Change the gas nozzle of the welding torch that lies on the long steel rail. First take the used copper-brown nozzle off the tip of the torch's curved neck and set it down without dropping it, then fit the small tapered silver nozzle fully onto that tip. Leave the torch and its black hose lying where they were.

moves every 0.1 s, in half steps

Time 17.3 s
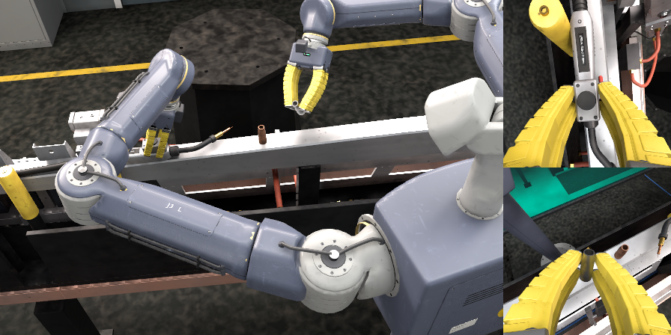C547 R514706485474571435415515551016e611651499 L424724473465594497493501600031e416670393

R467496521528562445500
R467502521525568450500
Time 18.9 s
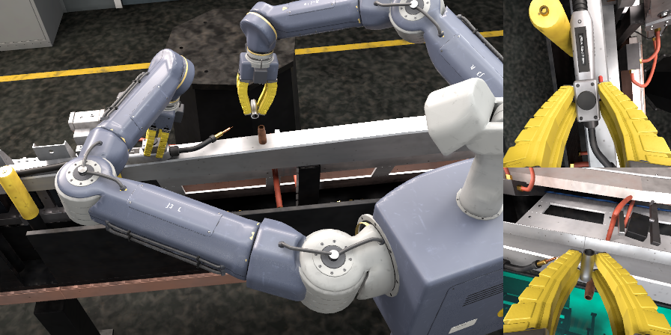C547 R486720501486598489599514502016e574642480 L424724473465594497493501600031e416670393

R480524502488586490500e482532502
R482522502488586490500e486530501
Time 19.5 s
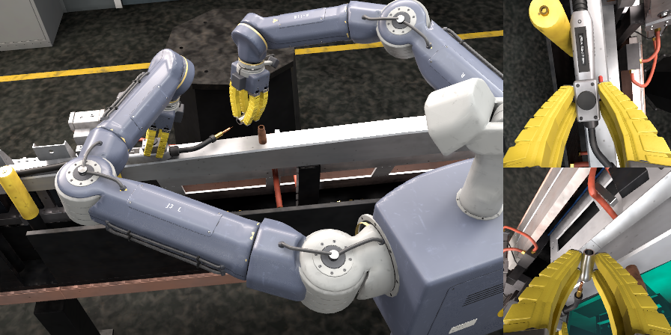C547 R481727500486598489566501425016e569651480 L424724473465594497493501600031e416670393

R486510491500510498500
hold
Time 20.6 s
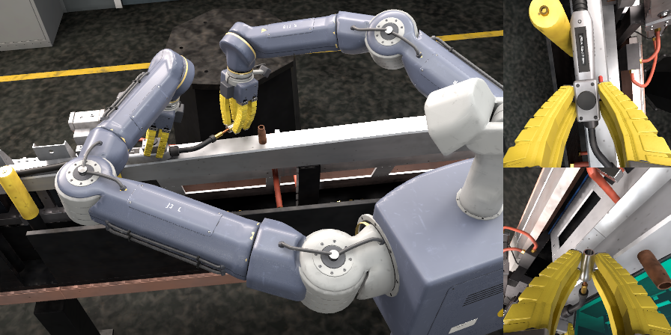C547 R474729495487598489563500423016e563654476 L424724473465594497493501600031e416670393

R481500485
R483500485
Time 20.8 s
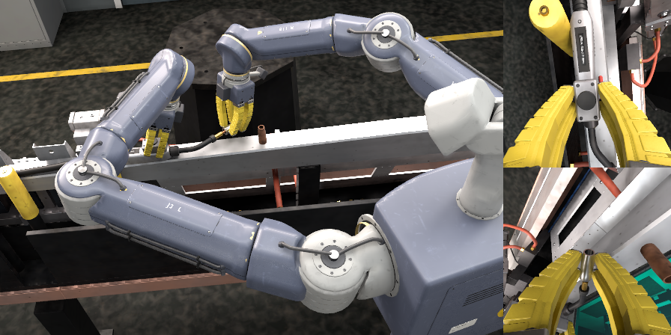C547 R472729494487599489563500422016e561655474 L424724473465594497493501600031e416670393

R483500485
R485500489
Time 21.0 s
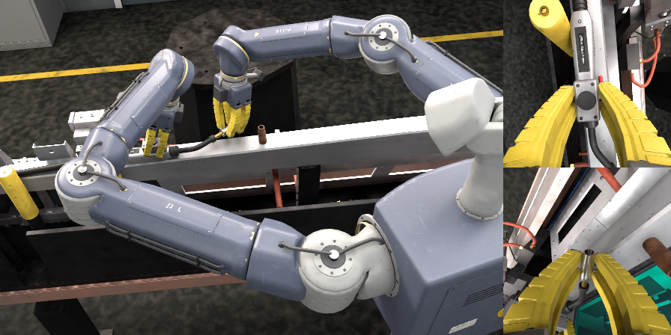C547 R471729492487599489563500423016e559655473 L424724473465594497493501600031e416670393

R488502492
hold
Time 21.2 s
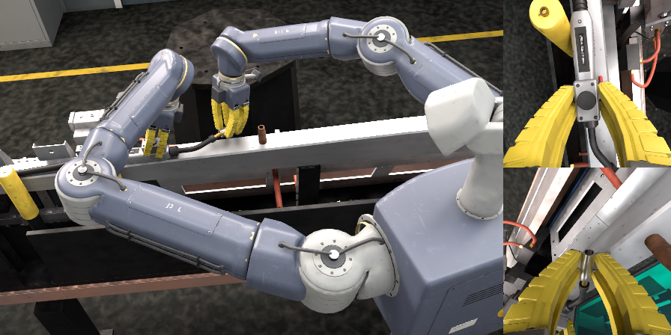C547 R469729491487599489563500422016e558656472 L423724473465594497493501600031e416670393

hold
hold
R490500492
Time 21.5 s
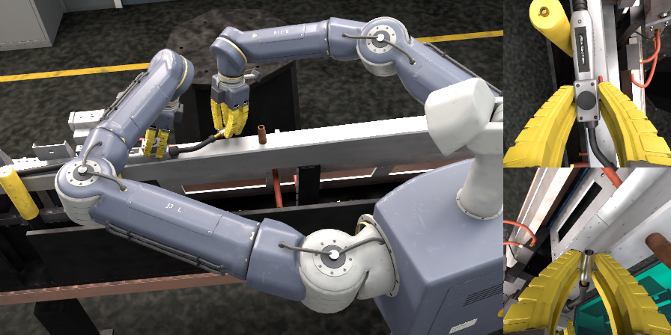C547 R469729491487599489563500423016e558656472 L423724473465594497493501600031e416670393

R483500485
R478500480
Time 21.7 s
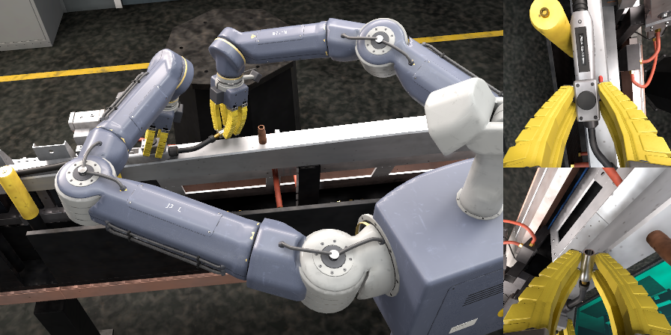C547 R468729490487599490563500422016e557656471 L423724473465594497493501600031e416670393

R475502478
R473502479498500502500 L509502502
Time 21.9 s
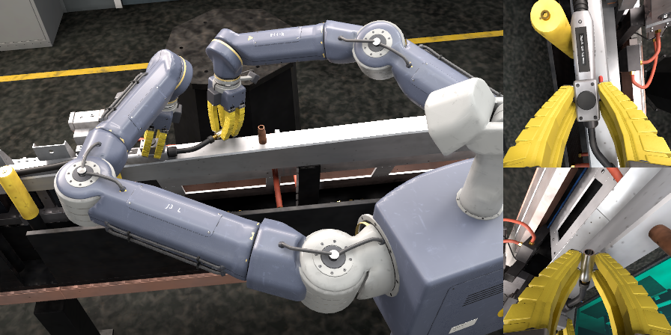C547 R467729489487599490563500422016e556657470 L422724473465594497493501600031e416670392

R476502480e485518489
R480500484e491518496
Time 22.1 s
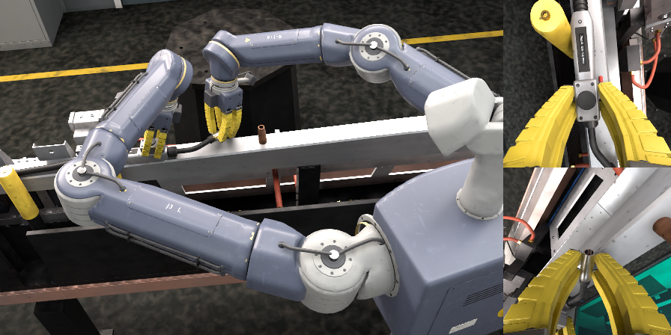C547 R465729488487599489563500422016e554658469 L422724473465594497493501600031e416670392

R485500487e493516497
L509502502502498498500
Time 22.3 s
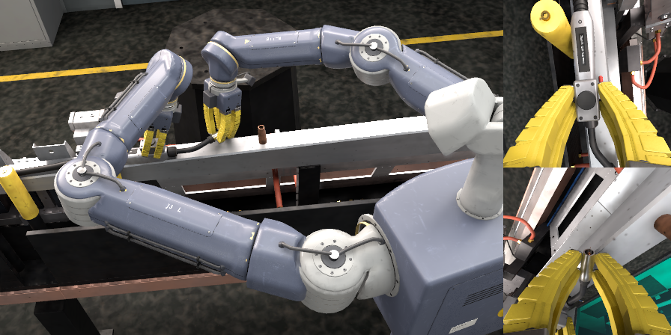C547 R465729487487599490563500422016e554659469 L422724473465594497493501600031e416670392

hold
hold
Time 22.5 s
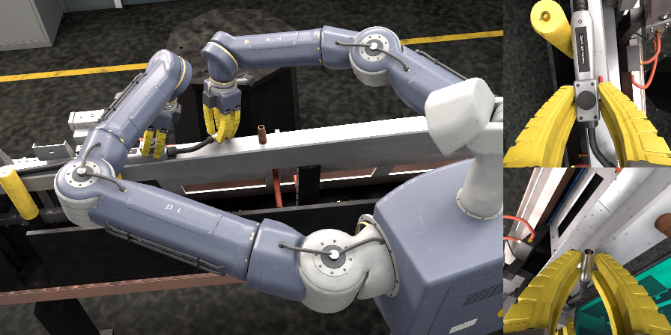C547 R464729487487599490563500422016e554660469 L422724472465594497493501600031e416670392

R497500496
R505500503
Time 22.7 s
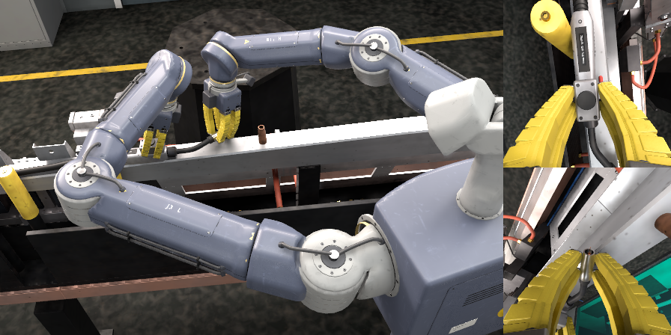C547 R464729487487599490563500422016e554659470 L422724472465594497493501600031e416670392

R510500508
R512500510
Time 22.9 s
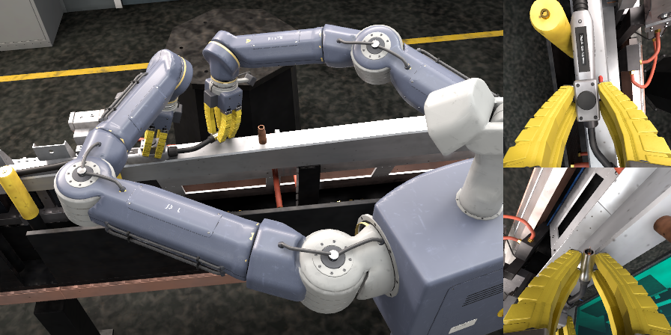C547 R465729488486598489563500422016e556659471 L423724473465594497493500600031e416670392

R509500506
hold
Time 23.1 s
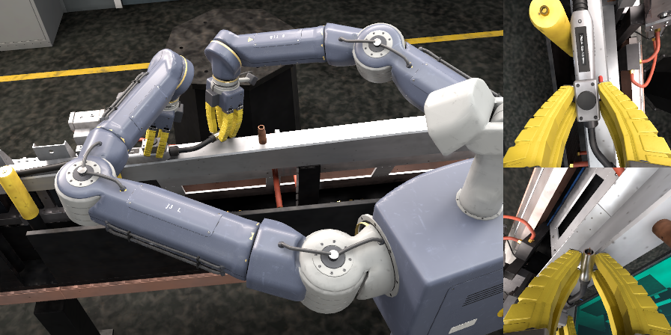C547 R466729488486598489563500422016e556659472 L423724473466594497492500600031e416670393

hold
R503500504
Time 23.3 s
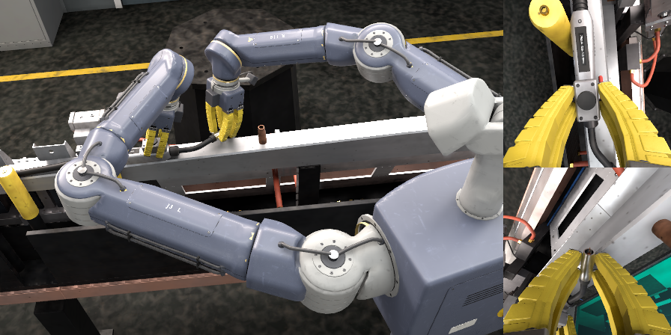C547 R466729488486598489563500422016e557659472 L424724473466594497492500600031e416670393

R502500502500500498532 L498502498500500500528
hold
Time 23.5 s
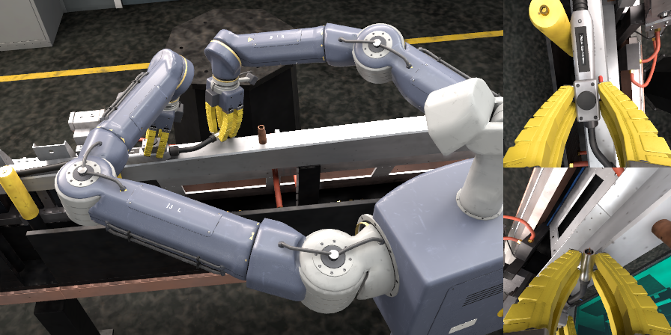C547 R466729488486598489563500423016e556659471 L424724473466594497492500600031e416670393

hold
L500502500
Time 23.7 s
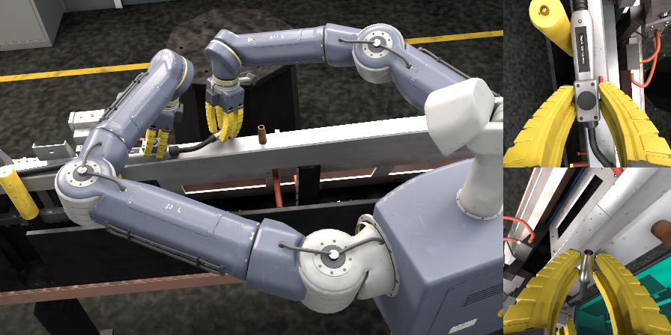C547 R466729488487598489563500422027e556659471 L423724473466594497492500600037e416670393

L500502500
hold
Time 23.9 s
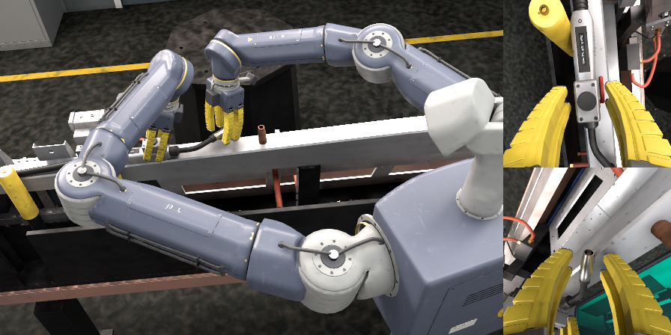C547 R466729488487598489563500422045e556659471 L423724473466594497492500600057e416670393

hold
hold
R500498500 L500496500
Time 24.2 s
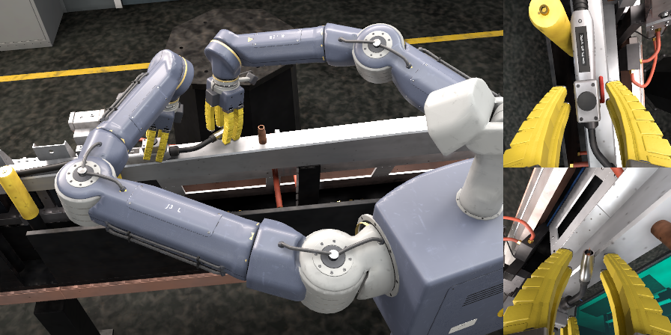C547 R466729488487598489563500422045e556659471 L423724473466594497492500600057e416670393

R500480500 L500480500
R504458499500500502503 L500462498
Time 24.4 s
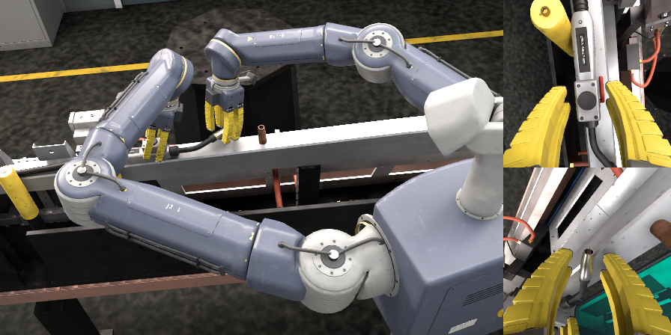C547 R466727488487598489563500422045e556658471 L423722473466594497492500600057e416669393

R510438500505502505500 L501442496504500499500
R516428501509502506510 L502432491508502500507
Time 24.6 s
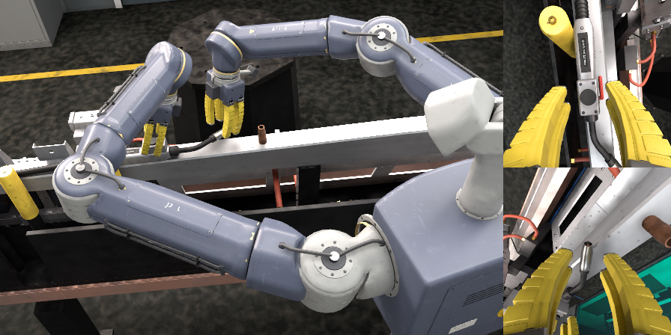C547 R467721488485598490563502422045e559653472 L423717472466594498492499600057e416666392

R523430502515504511500 L502430487516506499500
R529436500520504516513 L503434485522508498513
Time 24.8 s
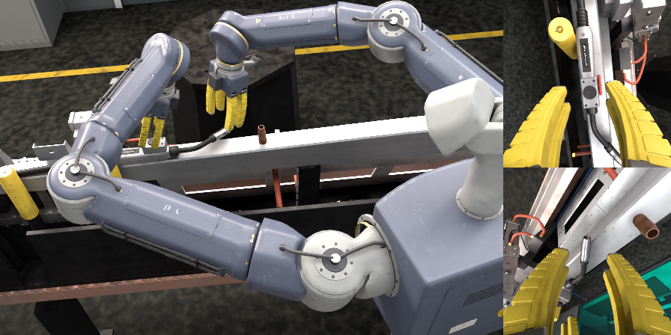C547 R468715488483598494562506422056e564645474 L424711472466594502494496600057e416664388

R537440501522504520500 L504440481524510499500
R543444500522506520510 L505444476526510499514
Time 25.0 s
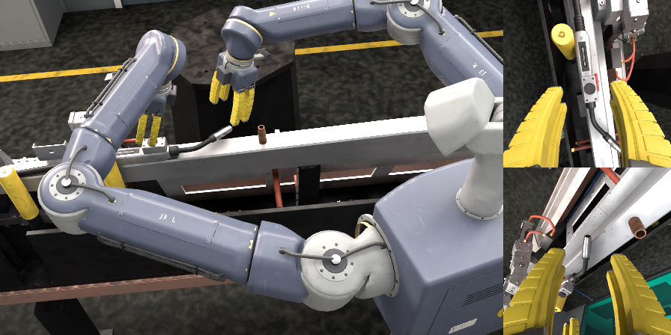C547 R473707489474596505559520422066e573636476 L424702469467593514498485599070e414663382

R551448498522506520500 L504450471526510499500
R555454497520504520505 L506456468526508497503
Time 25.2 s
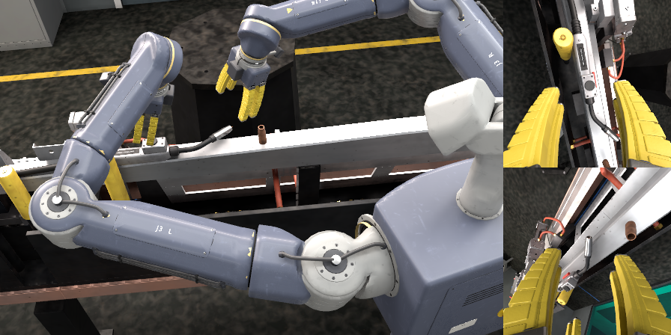C547 R477703488469594512556528422076e582628477 L425698467468592522501477597077e412664374

R549466498515504515500 L505466473520508498500
R538478498510502510500 L504478479514506499500
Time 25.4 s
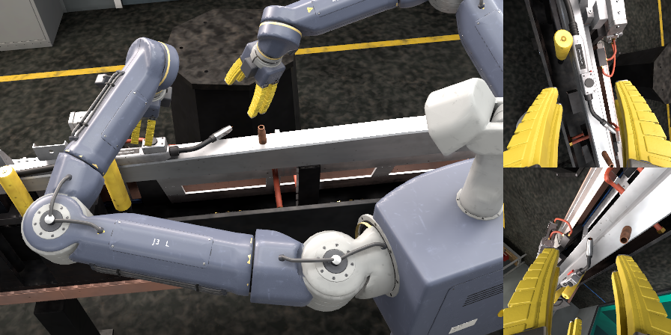C547 R484697488461590521552540424081e590622478 L425693463469589533504467594081e411666368

R518490498505502505500 L500490490508502498500
R506496501502500502500 L501498496
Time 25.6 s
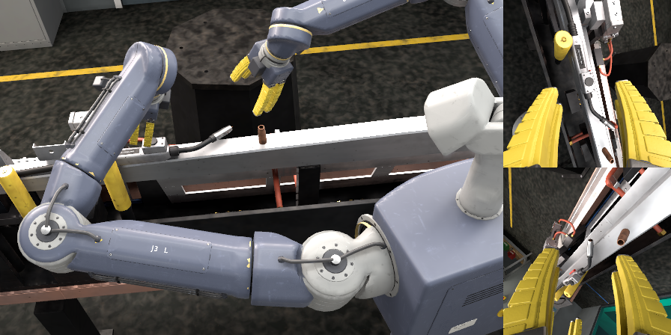C547 R486696488459588523550543425081e593619478 L426691461470588536505464593081e411667365

L500500500500500500500
hold
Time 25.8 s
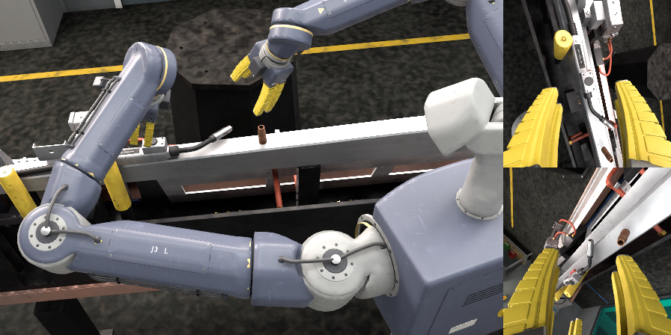C547 R486696488459588523551543425081e593619478 L426692461470588536505464593081e411667365

L500500500
hold
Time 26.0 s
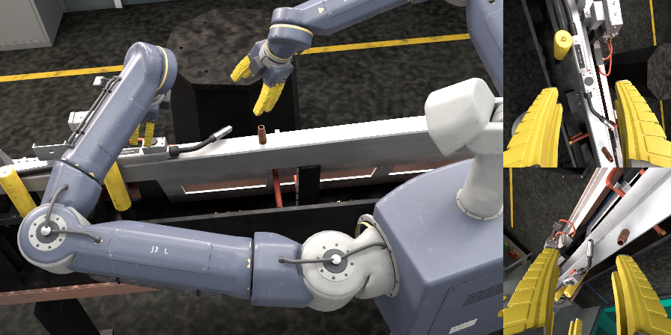C547 R486696488459588523551543425081e593619478 L426691461470588536505463593081e411667365

R500500500
hold
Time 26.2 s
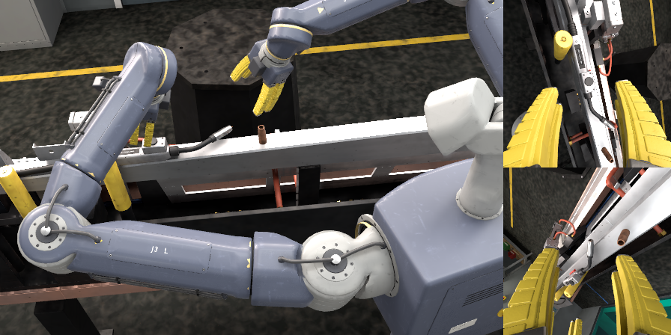C547 R486696488459588523551543425081e593619478 L426692461470588536505464593081e411667365

hold
hold
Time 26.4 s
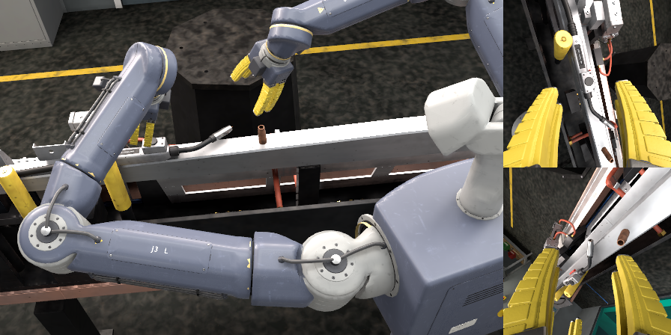C547 R486696488459588523551543425081e593619478 L426692461470588536505464593081e411667365

hold
hold
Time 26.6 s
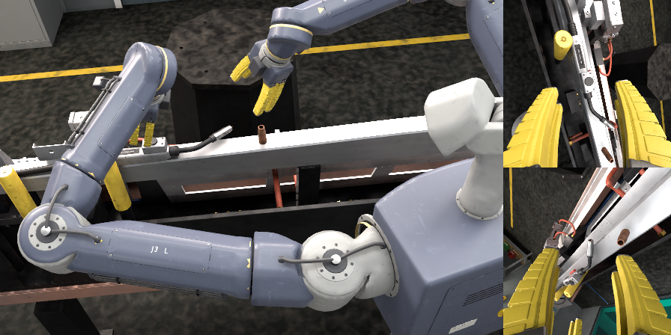C547 R486696488459588523551543425081e593619478 L426692461470588536505464593081e411667365

done
